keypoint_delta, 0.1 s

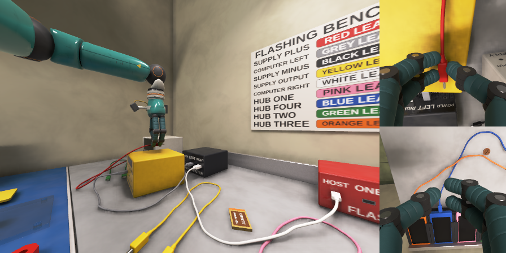R 481 -48 -143, 0 100 0, -69 0 72, 4, tips 0 -11 146, 12 10 147, -12 10 147. L -120 54 446, 0 100 0, -53 0 85, 5, tips 0 12 145, 12 -10 146, -12 -10 146. Base. Head 36 0. Camera 185, 0 0 100, 100 0 0

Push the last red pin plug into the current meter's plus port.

R500500500503500497497500503t500500500i500500500m500500500 L500496500502501496497501504t500488495i500509496m500509496 B500500500 E500500
